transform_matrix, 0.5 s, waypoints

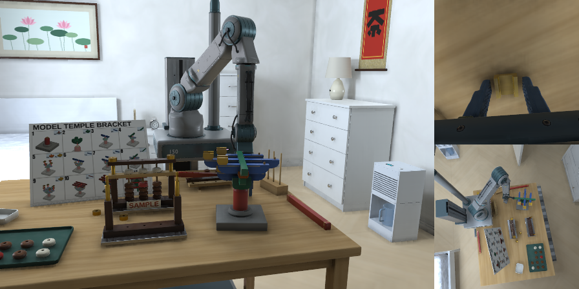R 355 166 783, 0 0 -100, -32 -95 0, 44. Base. Camera 1556 -215 1217, -95 22 -20, 23 97 1
matrix: 0.948 -0.317 -0.002 0.355 -0.317 -0.948 0.000 0.166 -0.002 0.001 -1.000 0.783; gripper: 0.044
base: 0.000 0.000 0.000

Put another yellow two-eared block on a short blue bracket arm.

matrix: 0.948 -0.317 -0.002 0.355 -0.317 -0.948 0.002 0.166 -0.002 -0.002 -1.000 0.775
